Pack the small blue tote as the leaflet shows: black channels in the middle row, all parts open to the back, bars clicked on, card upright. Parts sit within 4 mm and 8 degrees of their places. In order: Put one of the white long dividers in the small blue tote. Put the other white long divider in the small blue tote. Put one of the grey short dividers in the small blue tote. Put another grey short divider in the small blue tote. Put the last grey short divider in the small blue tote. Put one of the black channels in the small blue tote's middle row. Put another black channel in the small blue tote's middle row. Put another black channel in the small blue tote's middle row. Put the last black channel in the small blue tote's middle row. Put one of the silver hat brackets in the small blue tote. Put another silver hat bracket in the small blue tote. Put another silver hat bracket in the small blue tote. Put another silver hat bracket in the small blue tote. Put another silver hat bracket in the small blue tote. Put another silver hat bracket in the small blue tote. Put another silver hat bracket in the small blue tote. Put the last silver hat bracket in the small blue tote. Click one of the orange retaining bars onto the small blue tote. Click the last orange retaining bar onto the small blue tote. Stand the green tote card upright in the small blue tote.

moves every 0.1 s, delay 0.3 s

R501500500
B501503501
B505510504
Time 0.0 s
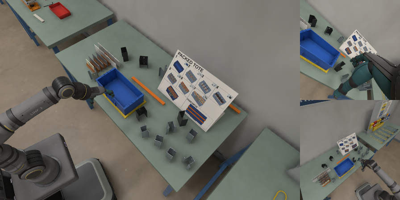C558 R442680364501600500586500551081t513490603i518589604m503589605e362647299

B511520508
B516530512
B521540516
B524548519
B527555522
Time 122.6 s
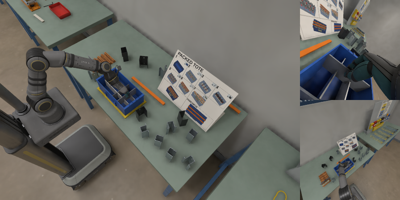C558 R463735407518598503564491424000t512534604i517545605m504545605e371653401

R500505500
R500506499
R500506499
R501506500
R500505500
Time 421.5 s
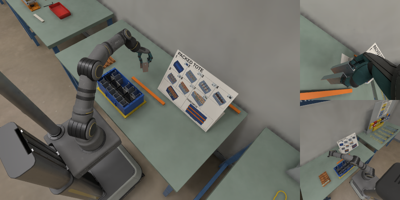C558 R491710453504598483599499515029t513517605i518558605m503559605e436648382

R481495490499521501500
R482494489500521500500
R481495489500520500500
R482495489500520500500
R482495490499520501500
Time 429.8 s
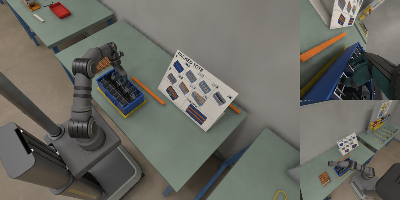C558 R455735434487598487565498424029t512517605i518558605m503558605e426654389

Rt500507499i500495499m500497499
Rt500499500i500501500m500501500
Rt500499500
Rt500499500i500502500m500502500
Rt500498500i500502500m500502500
Rt500496500i500505500m500505500
Ri500505500m500505500
Rt500499500
hold
Rm501501500
Rt500501500
hold
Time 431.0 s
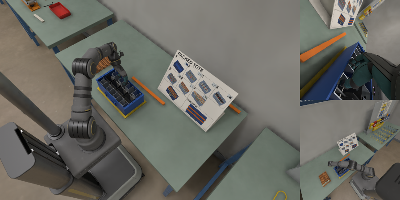C558 R455735434487598487565498424041t512512605i518565606m503565605e426654389

hold
R501498499
R501496499
R501493499
R501491500
R501489500
R501488499
R501487498
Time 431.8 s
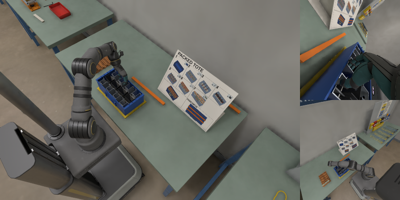C558 R455733434487598487565498424040t512513605i518565606m504566605e426654389

R501487498
R501490498
hold
hold
hold
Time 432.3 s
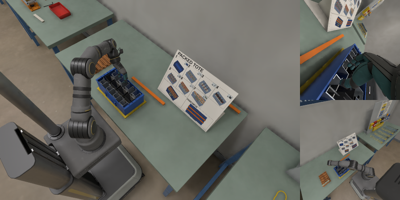C558 R455728434487598487565498424040t512513605i518565606m504566605e426651387

R501497500t500502500i500498500m500498500
R501493500t501505499i500497499
R501488500t500502500i500498500
R502484499500499500500
R505484499500495500500
R509488499501491500500
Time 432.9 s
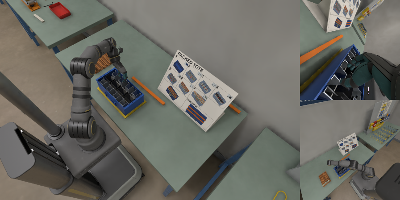C558 R455726434487598487565498424036t513515604i518563605m504564605e426651386

R513494499502486501500
R516498499502483501500
R517499499502481501500
R517499499502481501500
R517500499503481501500
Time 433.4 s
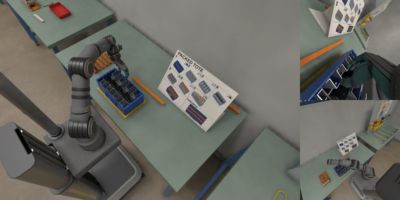C558 R458721433488598487574500433036t513515605i518563606m504564605e426648384

R516501498503480501500
R516501498503480501500
R515501498503480501500
R516501498503481501500
R516501497502481500500
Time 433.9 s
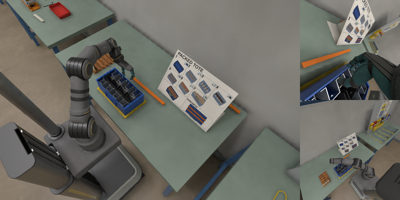C558 R465721433491599487590503457036t513515605i518563606m504564605e427643379

R517500497503481500500
R517500498503480501500
R517501498503480501500
R517501499502480501500
R517501499503481501500
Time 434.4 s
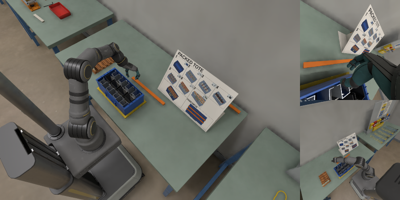C558 R472722432494599489599505486036t513515605i518563606m504564605e428638372

R517501498503481501500
R517501498503481501500
R517501498503480500500
R517500499503480501500
R517500498503480501500
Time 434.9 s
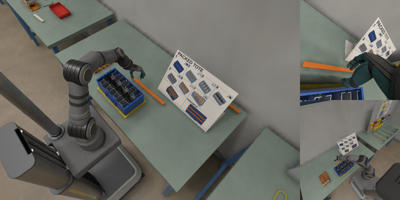C558 R479723432495599491598506516036t513515605i518563606m504564605e430635367

R517500498503481501500
R517501498502481501500
R517502498502481501500
R516502498502481501500
R515506498503483501500
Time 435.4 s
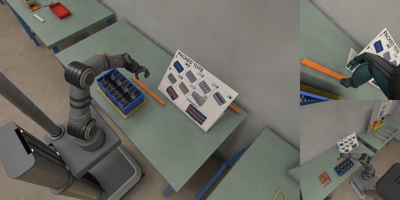C558 R487723431496600493589506545036t513515605i518563606m504564605e433633362

R513512498503486501500
R511522497502491500500
R509531496501495500500
R506534496500497500500
R505533497
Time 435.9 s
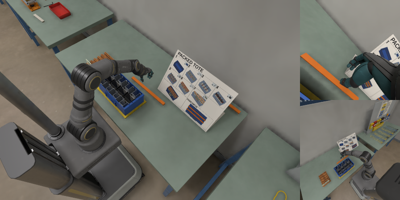C558 R493726431497600496574505567036t513515605i518563606m504564605e439634360

R504527498
R503522498
R502515499
R501510498
hold
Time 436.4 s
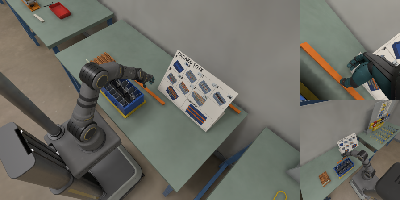C558 R495740429497600496572505570036t513515605i518563606m504564605e445638365

R500502499
hold
hold
hold
R500501499
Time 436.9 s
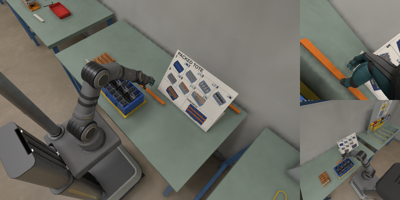C558 R495743429497600496572505569036t513515605i518563606m504564605e445640368

R500502499
R500505498
R500507499500501500500
R500510499
R499511500
R499512499
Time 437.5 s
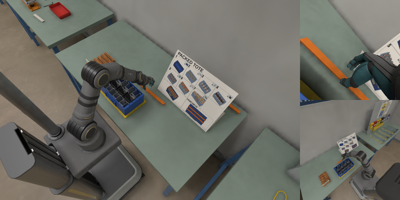C558 R495744429497600496572505569036t513515605i518563606m504564605e445640368

R498512499
R500511499
R500509500501500500500
R501506500
R500504500
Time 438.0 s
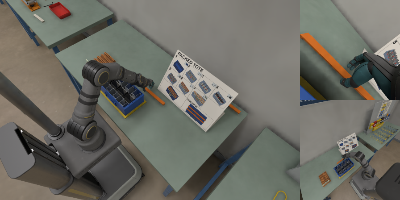C558 R495749429497600496572505569036t513515605i518563606m504564605e444642372

hold
hold
R501500499
hold
hold
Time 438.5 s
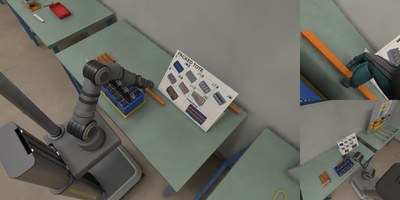C558 R495752429497600497572505569036t513515605i518563606m504564605e444644374

Rt500503500i500496500m500497500
Rt500505500i500494500m500495500
Rt500505500i500494500m500495500
Rt500505500i500494500m500495500
Rt500505500i500494500m500495500
Rt500505500i500494500m500495500
Rt500505500i500493500m500495500
Rt500500499i500498500m500495500
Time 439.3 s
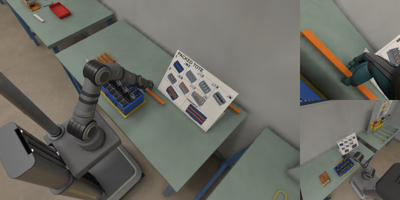C558 R495752429497600497572505569025t513520605i518557606m504559605e444644374

Ri500499499m500495500
Rt500503500i500496499m500499500
Rt501512498i500491498m500498499
Rt502521495i499487496m500496498
Rt503526491i499484494m500494497
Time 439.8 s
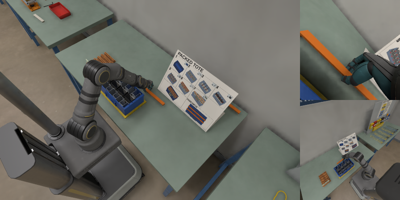C558 R495752429497600497572504569018t513522605i518552606m504553606e444644374

Rt502524491
Rt502524491i499482493m500492497
hold
R500500500
hold
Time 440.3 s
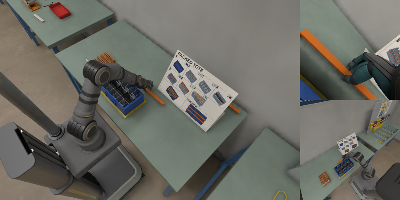C558 R495752429497600497572505569014t513524605i518551606m504552605e444644374

hold
R500500500
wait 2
R501498500
R501495500
R501490500
R501486500
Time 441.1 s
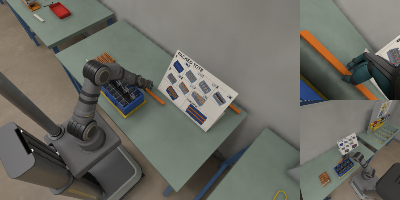C558 R495752429497600497572504569014t513524605i519550606m503551606e444644374

R500480499
R500475498t504524491m500492496
R500470498
R500466498
R500465499
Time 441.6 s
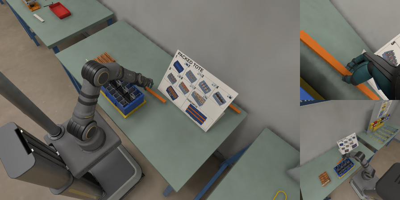C558 R495747429497600497572505569014t512524605i519550606m503552606e444642371

R500464500
R501465501
R501465501
R498469500
R492475499
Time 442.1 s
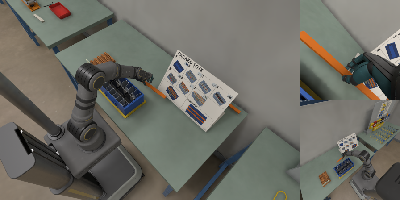C558 R494732428497600497572504569014t512524605i519550606m503551605e442635362

R484483498500501500500t505524491
R476490498
R470495497
R466498497
R465500496
